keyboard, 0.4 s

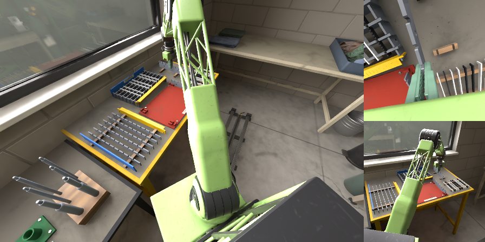R -88 534 1013, 0 100 1, 56 -1 83, 5. Base. Camera 627, 0 76 65, 100 0 0

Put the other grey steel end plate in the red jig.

> a13 f4 s94 q1 x5
